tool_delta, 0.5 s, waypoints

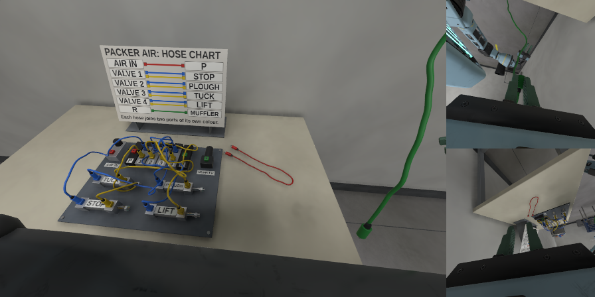R 551 272 239, -67 67 32, -43 0 -90, 25. L 150 -120 193, 77 64 -4, 5 0 100, 12. Base. Head 5 50. Camera 523, 0 76 64, 100 0 0

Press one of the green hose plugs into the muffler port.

R500500500 L591530643518500515488 B500500500
